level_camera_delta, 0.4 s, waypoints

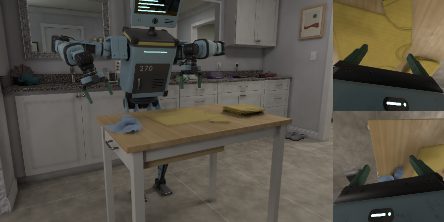R -348 137 1179, 33 94 8, 74 -31 60, 110. L 141 99 1308, 0 100 0, 89 0 45, 110. Base. Camera 1017, 0 18 98, 100 1 0

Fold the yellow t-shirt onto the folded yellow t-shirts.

R581545528502467481500 L500501500 B500500500
